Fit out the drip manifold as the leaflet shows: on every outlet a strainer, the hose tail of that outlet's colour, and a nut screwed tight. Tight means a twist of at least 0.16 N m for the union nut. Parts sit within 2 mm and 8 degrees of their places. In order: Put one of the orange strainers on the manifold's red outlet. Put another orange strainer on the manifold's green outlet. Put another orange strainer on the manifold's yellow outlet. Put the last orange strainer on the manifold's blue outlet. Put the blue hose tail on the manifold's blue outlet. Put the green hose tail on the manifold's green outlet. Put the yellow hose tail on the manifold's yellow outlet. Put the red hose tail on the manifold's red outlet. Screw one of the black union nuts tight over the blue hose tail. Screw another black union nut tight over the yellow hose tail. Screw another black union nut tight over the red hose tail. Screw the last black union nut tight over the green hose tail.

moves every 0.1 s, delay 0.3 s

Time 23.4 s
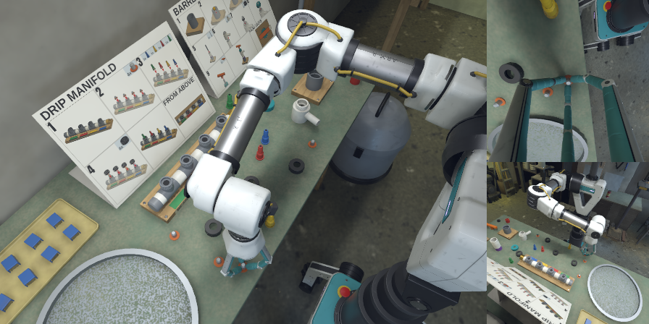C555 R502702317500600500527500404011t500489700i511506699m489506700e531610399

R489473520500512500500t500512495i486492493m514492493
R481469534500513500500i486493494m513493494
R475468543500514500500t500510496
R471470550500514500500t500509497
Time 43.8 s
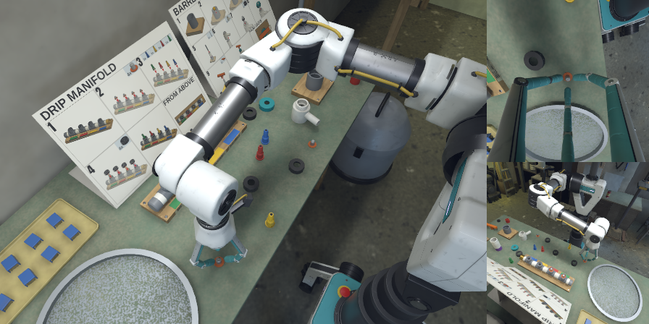C555 R488696320500600500518500402025t500481699i517509699m483509699e530609397

R501505499
hold
hold
hold
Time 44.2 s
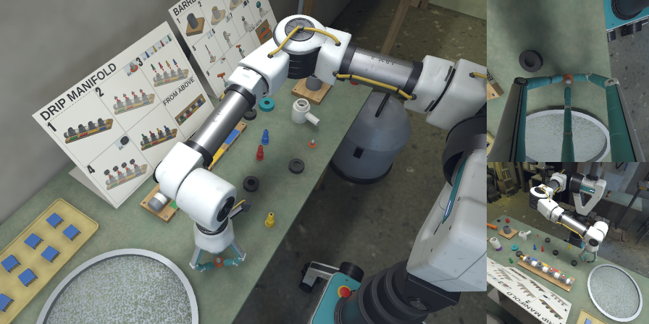C555 R487701320500600500518500402025t500481699i517509699m483509699e530612396

R500499499500501500500t500502500i498499500m502499500
R500499499500503500500t500504500i496498500m504498500
R500499499500504500500t500504500i496498500m504498500
R500499499500505500500t500504500i496498500m504498500
R500499499500505500500t500504500i496498500m504498500
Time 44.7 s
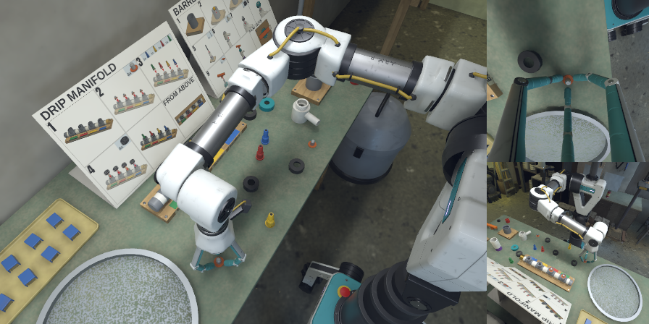C555 R488702320500600500517500402024t500482699i516509699m484509699e530612396

R501498499500505500500t500504500i496498500m504498500
R501493499500505500500t500504500i496497500m504498500
R500487501500505500500t500501499i498499499m502499499
R498479509501507500500t500504498i493496497m507496497
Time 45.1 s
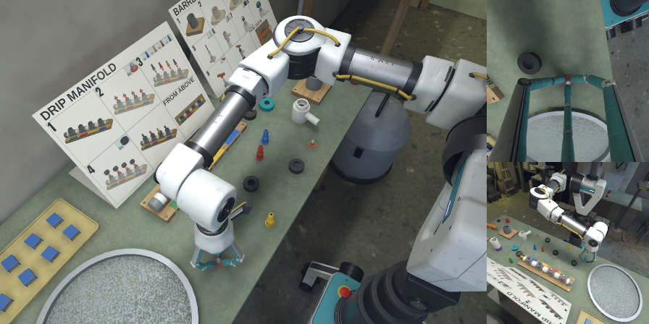C555 R487702320500600500512500401013t500487699i511507699m489506699e530612396

R497474520501509500500t500508497i488493495m512493495
R495471534500510500500t500510496i486492494m514492494
R494471546500510500500
R492472554500510500500t500510497m513493495
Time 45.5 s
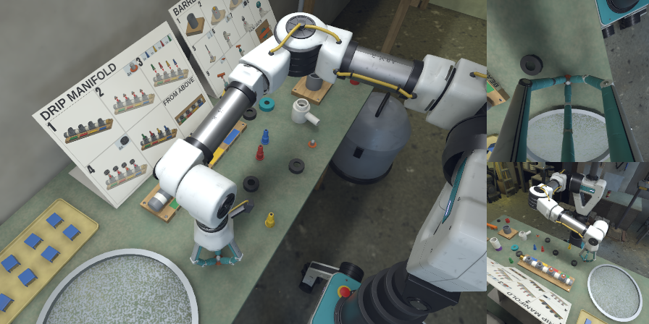C555 R487699321500600500506500400010t500489699i510506699m490506699e530610397

R492474557500510500500t500509497
R491476558500510500500
R492478559500511499500
R491480560501511499500
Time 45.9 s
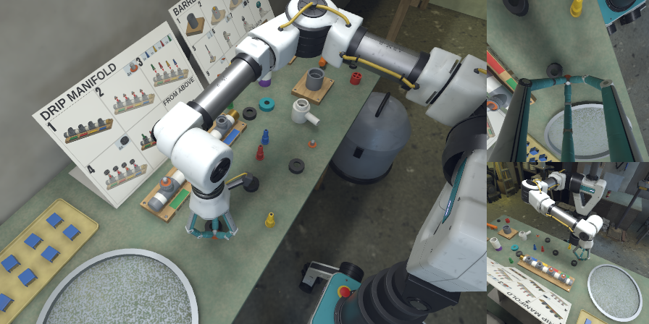C555 R486690332500600500496500400008t500490698i509505699m491505699e536605407

R491481560501511500500
R491483560501510500500
R492485561501510500500
R492487562501510500500
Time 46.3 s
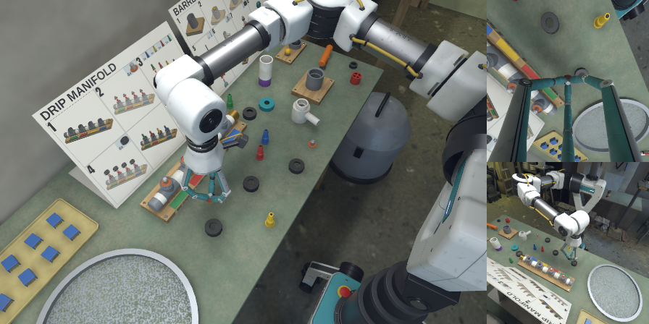C555 R483683352500600499484499401008t500490698i509505699m491505699e545602418

R491489561501510500500
R491492558501511500500
R492497553501510500500
R494504542501509500500
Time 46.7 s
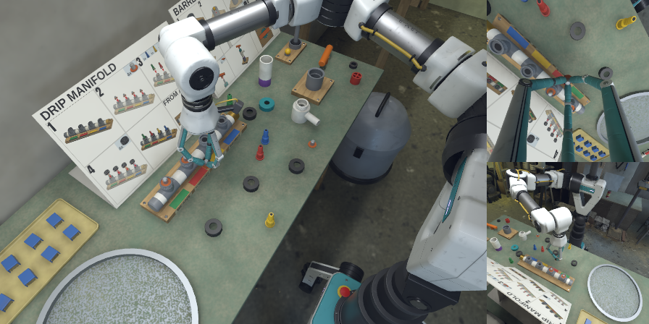C555 R479677373500600500472500404008t500490698i509505699m491505699e553600425

R496510531500507500500
R498513517500505500500
R499513507
R500510501501501501500
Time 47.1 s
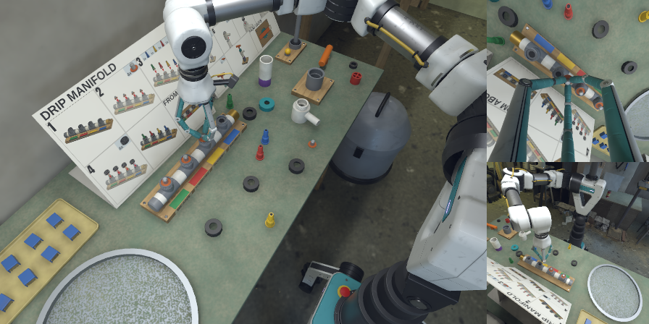C555 R476676394501600500459500409008t500490698i509505699m491505699e558601430

R500506499
hold
hold
hold
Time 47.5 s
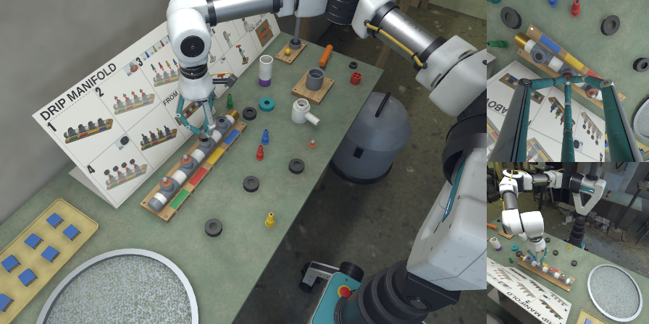C555 R475680399501600500456500410008t500490698i509505699m491505699e558603431

Ri488491494m513492494
hold
hold
hold
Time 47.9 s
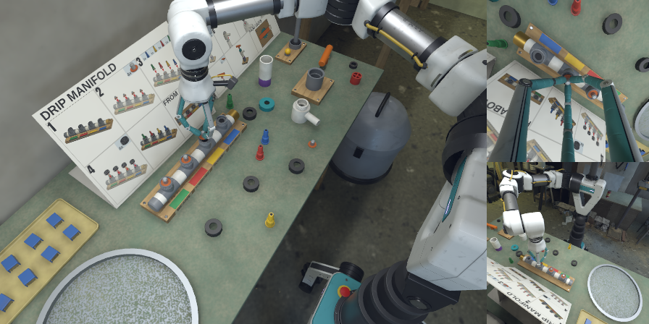C555 R475681399500600500455500410008t500490698i509505699m491505699e559604431

hold
R500499498
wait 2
R501502498
R502505498500499500500
R502507498500493500500
R501507498500487500500
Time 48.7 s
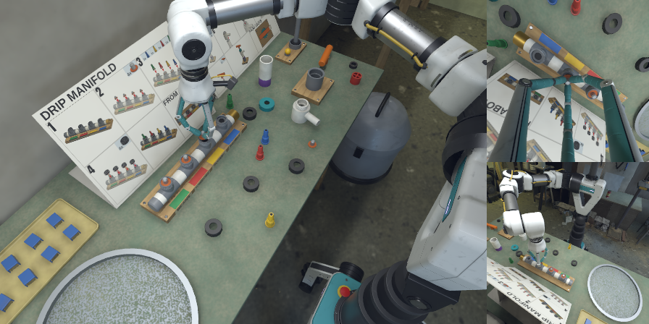C555 R475681399500600500455500410008t500489698i509505699m491505699e559604431

R501506498500482500500
R500505498500481500500
R500503498500486500500i487493495m511493495
R500501499500492500500
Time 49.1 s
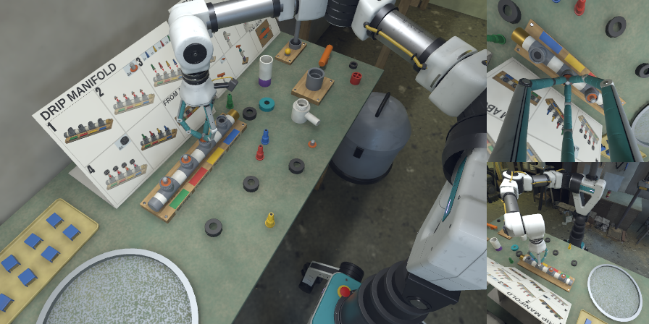C555 R476684399500600500464500407008t500489698i509505699m492505699e559605431

hold
hold
hold
R500499498500499500500t500507498i491495497m509494497
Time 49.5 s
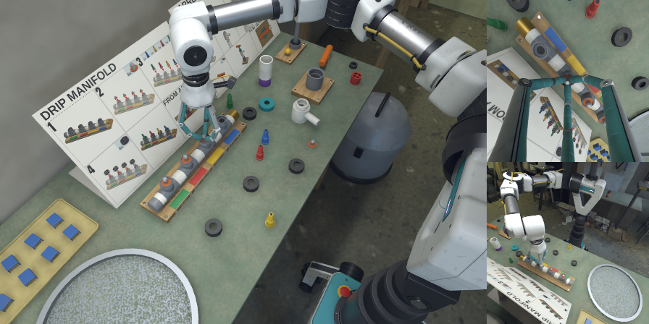C555 R476685399500600500478500402008t500489698i509504699m491504698e559606431

R500499498500497500500t500502499i497498499m503498499
R500499498500496500500t500499500i501500500m499500500
R500498498500495500500t500499500i501501500m499501500
R500493499500494500500t500499500i501501500m499501500
R503486499500493500500t500498500i502501500m498502500
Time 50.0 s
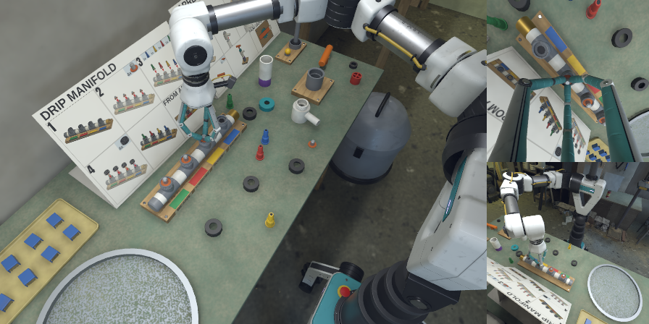C555 R476685399500600500480500402009t500488699i509505699m491504699e559606431

R514480500500490500500t500495500i505503500m495503500e511489507
R528479502500488500500m495503500
R545484504500487500500m496503500
R558489506500486500500i502501500
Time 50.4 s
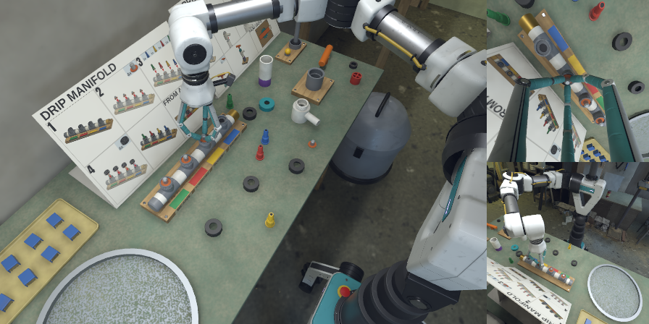C555 R476683399500600500486500401013t500486699i511506699m489505699e559606431

R566495506500486500500
R569499507500486499500
R570504507500486499500t500499501
R570507506500486499500
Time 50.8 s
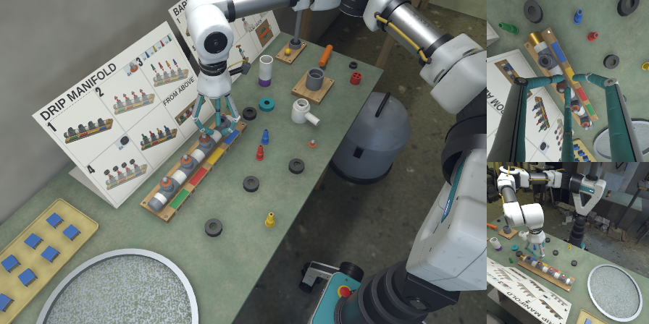C555 R488678400500600500501500400024t500482699i516509699m484509699e569602438

R569509506500486499500e561508517
R569510506500486499500m500500501e563506513
R568512506500486499500
R567515506500486499500
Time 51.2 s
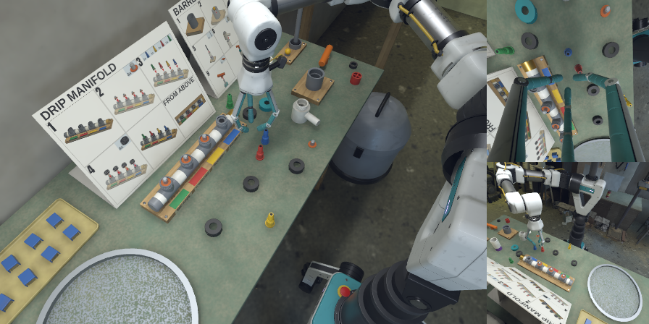C555 R511679403499600500517500401025t500481700i517509699m484509699e589603446

R564519505500485499500
R558521505500486499500
R547521504500487499500
R534521502500490499500
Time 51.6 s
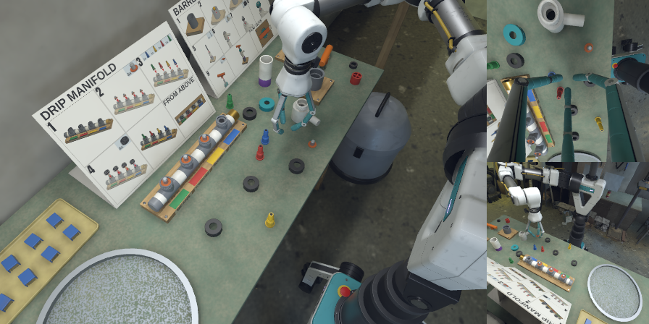C555 R534683406499600500533500406025t500481700i517509699m483509700e611606451

R520519501
R509515499500497499500
hold
R501503499
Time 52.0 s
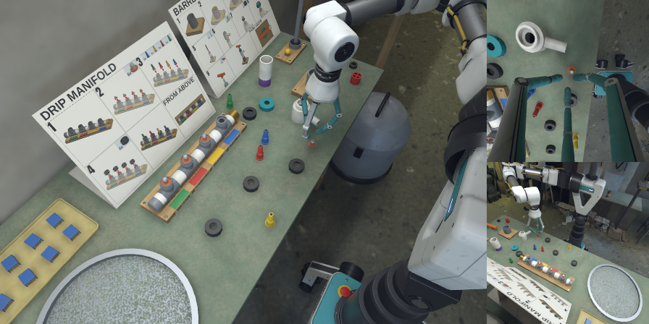C555 R551691408499600500547500412025t500481700i517509699m483509700e629611450

hold
hold
hold
hold
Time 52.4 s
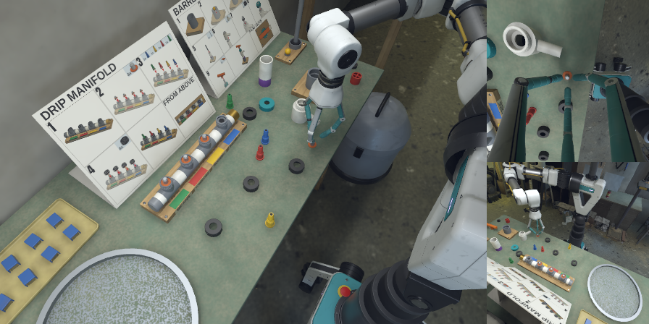C555 R554695408500600500549500413025t500481700i517509699m483509700e631612450

R500505498
R499511498
R499516498
R499516499
R500513499
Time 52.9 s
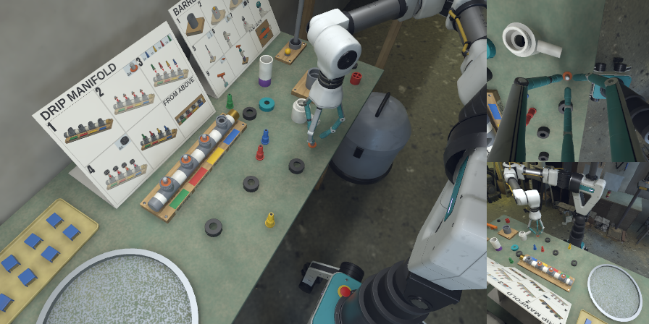C555 R554696408500600500549500413025t500481700i517509699m483509700e631612450

R500509499
hold
hold
hold
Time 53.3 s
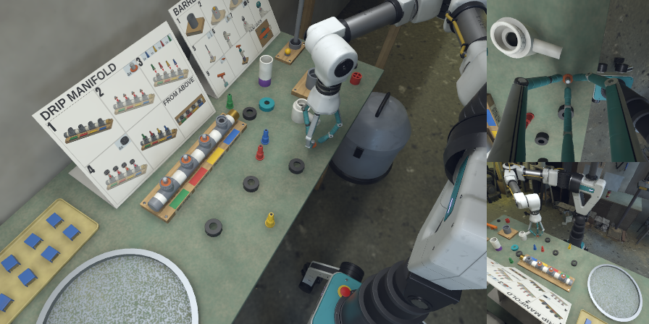C555 R553701408500600500549500413025t500481700i517509699m483509700e630614450

hold
R501499498500501500500t500506500i496498501m505497500
R501499498500503500500
R501499499500504500500t500506500i496498500m505497500
R500499499500505500500t500506500i494497500m505497500
R500499499501505500500t500506500m505497500
